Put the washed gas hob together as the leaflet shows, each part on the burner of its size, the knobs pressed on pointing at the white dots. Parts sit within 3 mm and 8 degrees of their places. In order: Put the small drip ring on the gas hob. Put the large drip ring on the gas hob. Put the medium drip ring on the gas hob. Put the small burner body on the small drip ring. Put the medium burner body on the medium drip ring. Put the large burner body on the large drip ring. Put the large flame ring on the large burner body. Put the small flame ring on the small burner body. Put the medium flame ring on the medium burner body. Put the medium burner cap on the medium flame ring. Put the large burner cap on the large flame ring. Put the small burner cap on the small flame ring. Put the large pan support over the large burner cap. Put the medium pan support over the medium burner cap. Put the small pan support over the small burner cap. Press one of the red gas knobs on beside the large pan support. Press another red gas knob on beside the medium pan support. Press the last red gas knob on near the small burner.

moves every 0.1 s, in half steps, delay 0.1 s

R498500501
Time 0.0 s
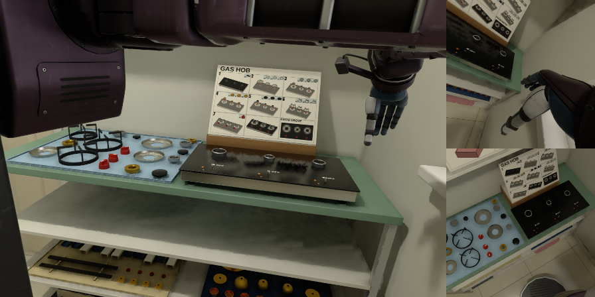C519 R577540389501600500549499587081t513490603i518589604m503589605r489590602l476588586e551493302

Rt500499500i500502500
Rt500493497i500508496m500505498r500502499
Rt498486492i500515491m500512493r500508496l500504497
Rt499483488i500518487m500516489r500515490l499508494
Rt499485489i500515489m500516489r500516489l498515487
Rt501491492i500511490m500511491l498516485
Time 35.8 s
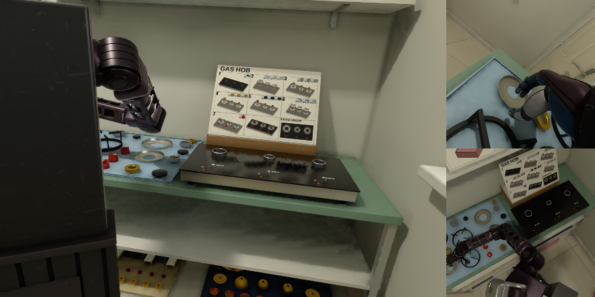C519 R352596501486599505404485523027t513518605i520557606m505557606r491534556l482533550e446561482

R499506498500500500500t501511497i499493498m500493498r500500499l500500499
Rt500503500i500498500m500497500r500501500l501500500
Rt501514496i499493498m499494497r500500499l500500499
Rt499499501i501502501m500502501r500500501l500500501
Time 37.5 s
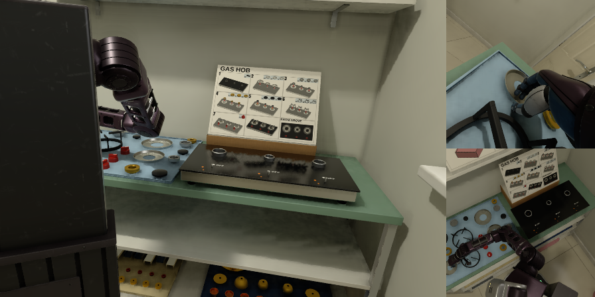C519 R351603501486599505404485523015t512526604i520553605m505554605r492534556l482533551e445564480

R499500498
Rt500505500i500494500m500494500
Rt500505500i500494500m500494500
Rt500505500i500494500m500494500
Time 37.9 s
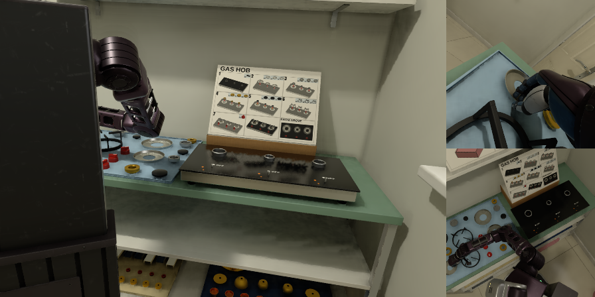C519 R351603501486599505404485523005t513530605i520547606m505548606r492534556l482533551e445564480

Rt500499500m500494500
Rt502517493i497491496m499493496r500500498l500500499
Rt504533481i495484491m498486490l501500498
Rt507544468i494480487m498482485r500500497
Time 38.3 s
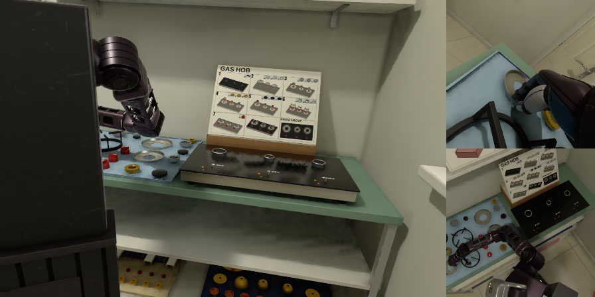C519 R351603501486599505404485523000t513531605i520543606m505543605r492534555l482533550e445564480

Rt507542470m498482487l501500498
Ri495479488r500500498l501500498
Rt505534480i496484492m498485491l500500499
Rt501513496i499494498m499495498r500501500
Rt500499500i500501500m500501500r500500501l500500501
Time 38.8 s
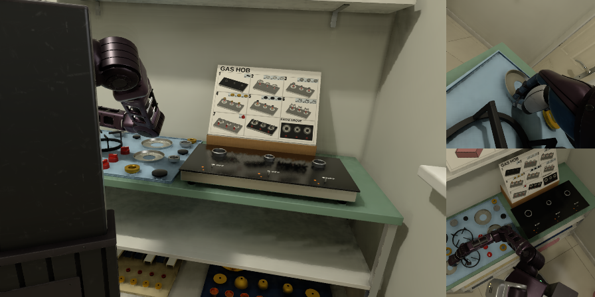C519 R351603501486599505404485523000t513533604i519543605m505543604r492533552l483533547e445564480

Rt500497500i500503500m500503500
Rt500496499i500504499m501504499
hold
hold
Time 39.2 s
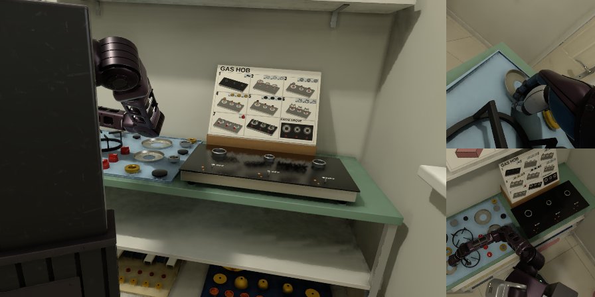C519 R351604501486599505404485523004t513529604i520546605m505546604r492533553l482533548e445564480

Ri500503501m500503501r500500501l500500501
Rt500500501i500503501
R499500498r500500502l500500501
R499502498l500500501
R499504498
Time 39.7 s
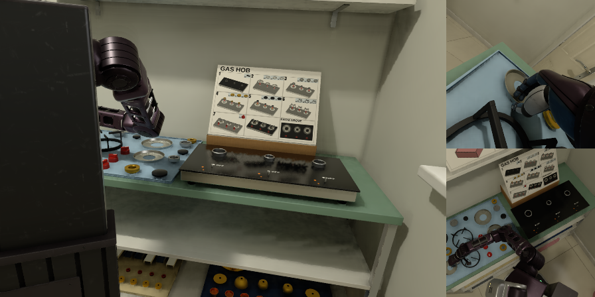C519 R351603502486599505404485523010t513528605i520550605m506550605r492533555l482533549e445564480

R499506498
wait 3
Rt500505500i500495500m499496500
hold
Rt500506500i500495500m500495500
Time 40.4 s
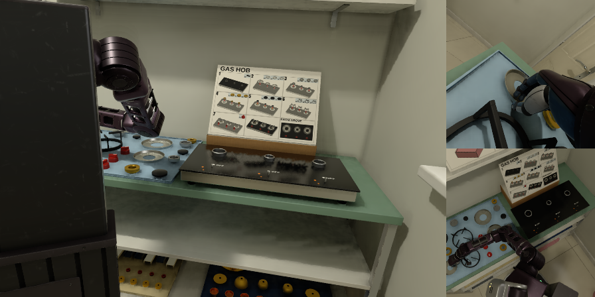C519 R351603501486599505404485523006t513529605i520548606m505548605r492533555l482533550e445564480

Rt500505500i500494500m500496500
Rt500500499m500495500
R499506498t501511496i499495498m500496498
Rt503528486i496488493m499489493r500500498l500500498
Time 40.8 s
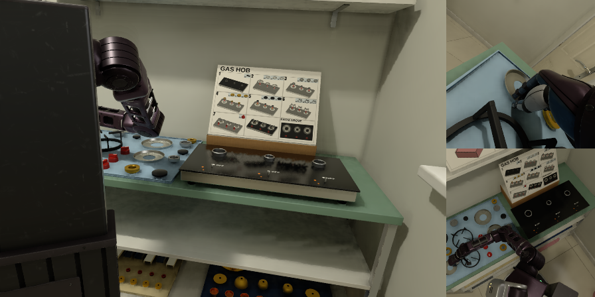C519 R351603502486599505404485523001t513530605i521544606m505545606r492533555l482533550e445564480

Rt507542472i495482488m498483488l501500498
Rt507544468i495479486m498482487r500500497
R500504500i495478487l501501498
R502496499i496479488r500500498
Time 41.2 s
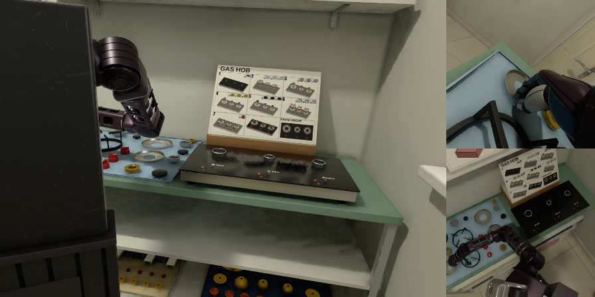C519 R351604501485599505404485523000t512533604i519543604m505543604r492533553l482533548e445564480

R502488499498502501500r500500498l500500498
R502474499499502506500i495480488m498481487r500500498l500500498
R500464497502500509500
R500452497506500513500t508542470i495479488r500500498l500500498
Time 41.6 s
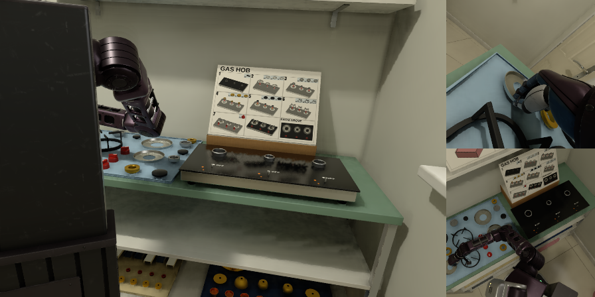C519 R351601502483598505404482524000t512534604i519543605m505544604r492533551l482534546e446564480

R499446496505500516500
R500446497504500517500
R499448496503500516500t508540471i494478487m498479486r500501499l500501499
R500456497503500513500
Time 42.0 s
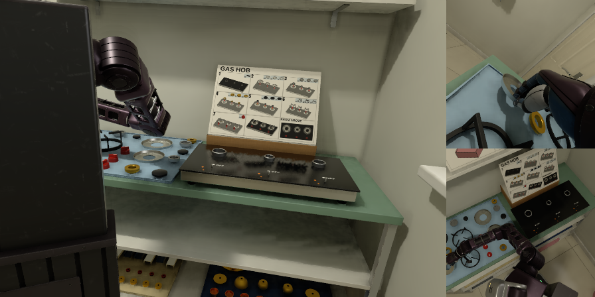C519 R351591501473596508407472523000t513535604i520544605m506545605r492533549l482533544e450563480

R499462498503500510500
R499470498504500507500
R499478498502500506500m498478485r500501499l500501499
R499486498
